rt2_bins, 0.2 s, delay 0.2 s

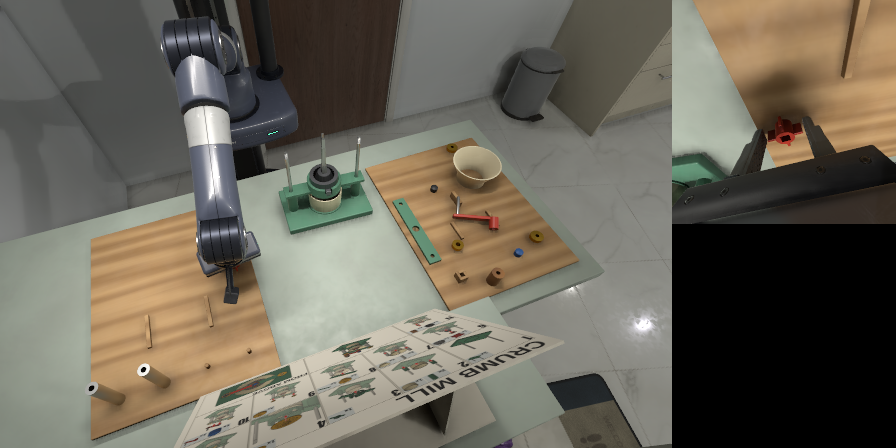R 583 -118 867, -38 -4 -92, 9 -100 0, 52. Base. Camera 1039 -62 1582, -53 22 -82, 38 93 0

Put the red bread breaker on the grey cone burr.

0 128 128 128 128 129 128 152 128 128 128
